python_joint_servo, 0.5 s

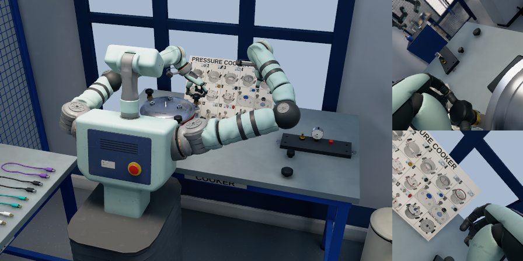R joints 105 107 -62 111 125 -96 65, 473 -378 1141, 0 0 -100, 100 -5 0, 28, tips 13 11 90, 13 67 91, 5 36 62. L joints 101 26 -53 77 122 -89 8, 509 -108 1034, 1 1 -100, -2 100 1, 18, tips 14 -17 91, 14 -60 92, 5 -36 54. Torso joints 179. Base. Camera -1153 -607 1924, 82 25 -52, 28 -96 -1
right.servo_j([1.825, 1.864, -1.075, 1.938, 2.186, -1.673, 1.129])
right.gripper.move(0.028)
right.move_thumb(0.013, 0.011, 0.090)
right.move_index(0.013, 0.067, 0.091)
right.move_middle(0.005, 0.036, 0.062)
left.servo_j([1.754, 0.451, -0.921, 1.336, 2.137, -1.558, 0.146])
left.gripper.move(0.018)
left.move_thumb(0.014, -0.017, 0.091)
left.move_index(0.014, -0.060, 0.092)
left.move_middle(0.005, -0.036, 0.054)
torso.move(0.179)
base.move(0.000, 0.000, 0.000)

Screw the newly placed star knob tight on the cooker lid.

right.servo_j([1.827, 1.861, -1.074, 1.939, 2.187, -1.677, 1.134])
left.servo_j([1.868, 0.178, -0.826, 0.711, 2.685, -2.198, -0.542])
left.gripper.move(0.021)
left.move_thumb(0.014, -0.015, 0.091)
left.move_index(0.013, -0.061, 0.092)
left.move_middle(0.005, -0.037, 0.055)
